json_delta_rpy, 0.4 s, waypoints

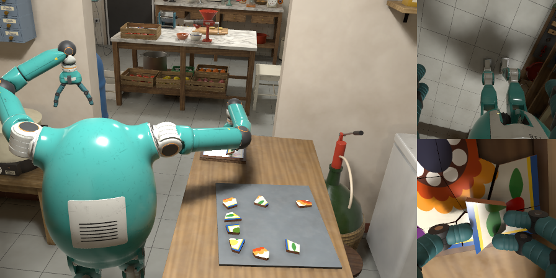R 400 -596 48, 0 0 -100, -44 -90 0, 24, tips 0 -22 130, 12 25 132, -12 13 128. L 420 128 314, 0 0 -100, 0 -100 0, 126, tips 0 75 145, 12 -74 147, -12 -74 147. Base. Camera -1266 -129 993, 87 -18 -46, -18 -98 4

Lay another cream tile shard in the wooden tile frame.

{"right": {"rotation": {"roll": 0.0, "pitch": -0.1, "yaw": 0.0}, "grip": 0.07, "thumb": {"thumb_x": 0.0, "thumb_y": 7.0, "thumb_z": -3.0}, "index": {"index_x": 0.0, "index_y": -13.0, "index_z": -6.0}, "middle": {"middle_x": 0.0, "middle_y": 1.0, "middle_z": 0.0}}, "left": {"position": {"x": 0.3, "y": 0.1, "z": -0.3}}, "base": {"forward": 17.5, "left": 1.6, "turn_left": 1.8}}
